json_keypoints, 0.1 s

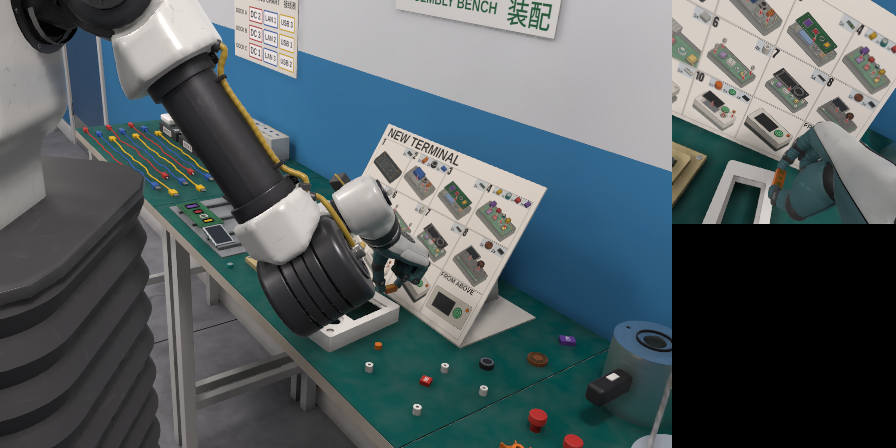R 370 -476 75, 17 12 -98, 56 -83 0, 10, tips 15 29 124, 16 63 125, 6 45 63, -10 42 56, -22 41 51. Base. Camera -625 -439 625, 91 6 -41, 9 -99 5
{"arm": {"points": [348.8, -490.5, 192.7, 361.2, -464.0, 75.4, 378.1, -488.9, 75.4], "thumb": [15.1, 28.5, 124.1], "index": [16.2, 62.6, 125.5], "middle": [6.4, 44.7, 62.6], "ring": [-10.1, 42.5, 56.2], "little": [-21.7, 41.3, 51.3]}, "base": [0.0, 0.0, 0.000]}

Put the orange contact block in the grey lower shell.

{"arm": {"points": [384.4, -437.4, 196.1, 398.8, -414.5, 78.7, 410.6, -430.6, 78.7], "thumb": [16.2, 40.1, 121.2], "index": [17.5, 51.7, 122.3], "middle": [6.4, 44.7, 62.4], "ring": [-10.6, 42.1, 56.6], "little": [-21.2, 41.1, 51.8]}, "base": [-0.2, -0.1, 0.000]}
